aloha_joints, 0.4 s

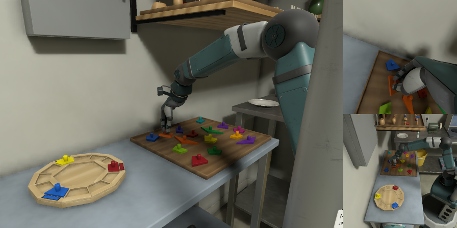R joints -20 16 97 38 14, 579 208 71, -16 10 -98, 98 14 -15, 6, tips 15 34 124, 24 54 126, 7 55 125. Torso joints 395. Base. Camera -216 356 367, 94 -20 -28, -20 -98 1
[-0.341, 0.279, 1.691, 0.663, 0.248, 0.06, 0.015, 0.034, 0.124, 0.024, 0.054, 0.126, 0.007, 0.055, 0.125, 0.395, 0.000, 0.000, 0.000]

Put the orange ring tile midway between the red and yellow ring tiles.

[-0.341, 0.278, 1.681, 0.679, 0.237, 0.00, 0.015, 0.037, 0.123, 0.024, 0.052, 0.125, 0.007, 0.053, 0.124, 0.395, 0.000, 0.000, 0.000]
